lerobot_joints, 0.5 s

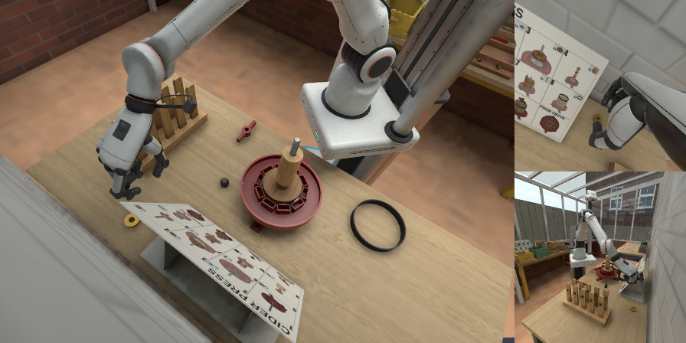R joints -9 33 91 40 42 -81, 702 238 166, -7 13 -99, 71 70 4, 26, tips 23 33 157, 24 99 156, 9 62 104, -14 57 93, -30 56 84. Torso joints 512. Base. Camera 549 617 783, -18 -51 -84, -98 20 8
{"j1.pos": -9.3, "j2.pos": 33.3, "j3.pos": 91.2, "j4.pos": 39.9, "j5.pos": 42.3, "j6.pos": -80.6, "grip.pos": 19, "thumb_x.pos": 22.5, "thumb_y.pos": 33.0, "thumb_z.pos": 157.4, "index_x.pos": 23.7, "index_y.pos": 98.6, "index_z.pos": 155.8, "middle_x.pos": 8.9, "middle_y.pos": 62.0, "middle_z.pos": 104.2, "ring_x.pos": -13.8, "ring_y.pos": 56.9, "ring_z.pos": 92.7, "little_x.pos": -30.2, "little_y.pos": 55.7, "little_z.pos": 83.6, "t1.pos": 511.8, "forward.pos": 0.0, "left.pos": 0.0, "turn_left.pos": 0.0}

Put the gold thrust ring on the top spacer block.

{"j1.pos": -9.1, "j2.pos": 55.3, "j3.pos": 66.2, "j4.pos": 33.3, "j5.pos": 53.6, "j6.pos": -99.1, "grip.pos": 21, "thumb_x.pos": 23.1, "thumb_y.pos": 32.7, "thumb_z.pos": 155.0, "index_x.pos": 23.3, "index_y.pos": 101.3, "index_z.pos": 156.7, "middle_x.pos": 8.4, "middle_y.pos": 62.0, "middle_z.pos": 105.8, "ring_x.pos": -13.8, "ring_y.pos": 57.4, "ring_z.pos": 94.2, "little_x.pos": -30.4, "little_y.pos": 55.8, "little_z.pos": 85.1, "t1.pos": 511.8, "forward.pos": -0.1, "left.pos": -0.2, "turn_left.pos": 0.0}
